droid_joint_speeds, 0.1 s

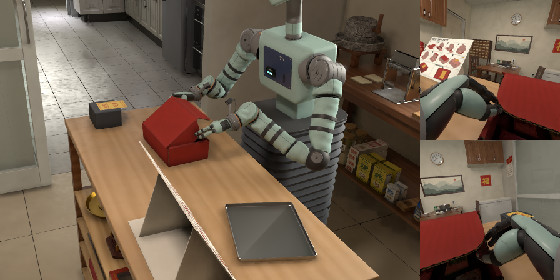R joints 17 31 -31 130 3 -78 130, 493 -134 105, 65 54 -53, 72 -66 21, 19, tips 13 24 105, 17 57 105, 3 54 105. L joints 23 29 -38 128 2 -85 138, 496 98 107, 65 -54 -53, -72 -66 -21, 4, tips 19 -31 105, 18 -50 107, 3 -44 104. Torso joints 246. Base. Camera 1242 1450 877, -45 -77 -46, -87 48 5

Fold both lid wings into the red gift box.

[0.00, 0.00, 0.00, 0.00, 0.00, 0.00, 0.00, 0.78, 0.000, 0.000, 0.000, 0.000, -0.014, 0.003, 0.000, 0.000, 0.000, 0.00, 0.00, 0.00, 0.00, 0.00, 0.00, 0.00, 0.99, 0.009, 0.012, -0.004, 0.000, 0.000, 0.000, 0.000, 0.000, 0.000, 0.000, 0.000, 0.000, 0.00]
